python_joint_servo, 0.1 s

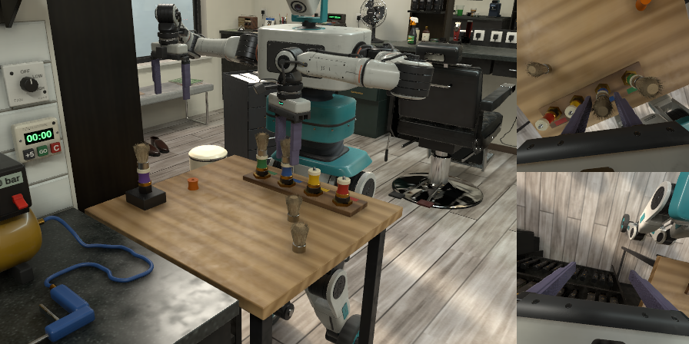R joints 116 100 -86 129 -74 115 -147, 255 -422 179, 0 0 -100, 0 100 0, 128. L joints 94 39 -87 123 95 -93 -117, 352 122 94, 0 0 -100, -36 -93 0, 54. Torso joints 352. Base. Camera 1379 803 542, -74 -56 -37, -61 80 0
right.servo_j([2.017, 1.743, -1.496, 2.250, -1.289, 2.014, -2.574])
right.gripper.move(0.128)
left.servo_j([1.634, 0.672, -1.510, 2.146, 1.667, -1.627, -2.036])
left.gripper.move(0.054)
torso.move(0.352)
base.move(0.000, 0.000, 0.000)

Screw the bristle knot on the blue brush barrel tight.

right.servo_j([2.001, 1.748, -1.490, 2.254, -1.294, 2.005, -2.577])
left.servo_j([1.636, 0.672, -1.519, 2.149, 1.662, -1.619, -1.571])
torso.move(0.356)
